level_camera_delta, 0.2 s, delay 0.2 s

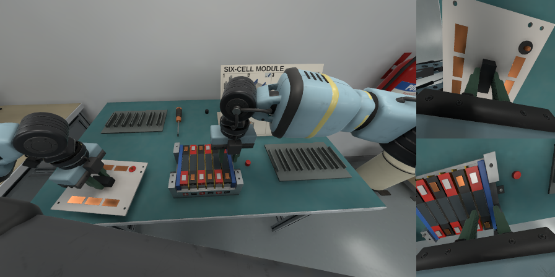R 63 364 248, 0 100 -2, 100 0 5, 32. L -333 412 194, 0 100 -1, 7 1 100, 24. Base. Head 9 48. Camera 477, 0 74 67, 100 0 0

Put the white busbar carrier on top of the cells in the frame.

R583476490500500500540 L509438502500509500477 B500500500
